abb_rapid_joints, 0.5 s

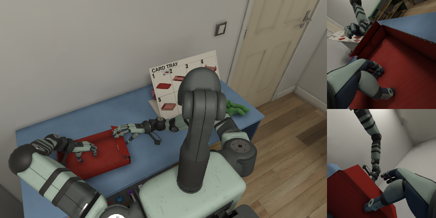R joints 79 30 59 87 -40 -28 -96, 486 66 86, 9 85 -51, 5 51 86, 79, tips 13 -5 105, 17 85 105, 3 88 105, -10 85 102. L joints 117 32 12 81 -15 -45 -99, 520 234 14, 1 -2 -100, -4 100 -2, 48, tips 13 -9 104, 17 -70 105, 3 -70 105, -11 -70 102. Torso joints 742. Base. Camera -152 192 911, 62 -34 -71, -48 -88 0
T_ROB_R: MoveAbsJ [78.6,29.8,59.4,86.6,-39.5,-27.7,-96.0], vmax, fine, tool0;
T_ROB_R: g_MoveTo 78.8;
T_ROB_R: Set_thumb [13.1,-4.9,104.9];
T_ROB_R: Set_index [17.4,85.2,105.4];
T_ROB_R: Set_middle [3.3,87.9,105.2];
T_ROB_R: Set_ring [-10.2,84.6,102.3];
T_ROB_L: MoveAbsJ [117.2,31.9,12.3,81.5,-15.5,-45.4,-98.9], vmax, fine, tool0;
T_ROB_L: g_MoveTo 48.1;
T_ROB_L: Set_thumb [12.9,-8.9,103.9];
T_ROB_L: Set_index [17.5,-69.5,105.2];
T_ROB_L: Set_middle [3.4,-69.7,104.9];
T_ROB_L: Set_ring [-10.7,-69.7,102.5];
Set_torso [742.2];
Set_base [0.0,0.0,0.0];

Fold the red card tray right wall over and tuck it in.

T_ROB_R: MoveAbsJ [75.7,30.4,61.3,85.1,-39.6,-30.1,-96.8], vmax, fine, tool0;
T_ROB_R: g_MoveTo 67.8;
T_ROB_R: Set_thumb [13.0,3.5,106.3];
T_ROB_R: Set_index [17.4,83.0,106.5];
T_ROB_R: Set_middle [3.3,85.2,105.4];
T_ROB_R: Set_ring [-10.3,82.8,102.3];
T_ROB_L: MoveAbsJ [115.7,32.6,12.9,80.9,-16.1,-45.7,-99.0], vmax, fine, tool0;
T_ROB_L: g_MoveTo 32.7;
T_ROB_L: Set_thumb [13.9,-14.0,104.7];
T_ROB_L: Set_index [17.4,-69.0,105.4];
T_ROB_L: Set_middle [3.5,-69.9,104.9];
T_ROB_L: Set_ring [-10.6,-69.6,102.5];
Set_torso [740.3];
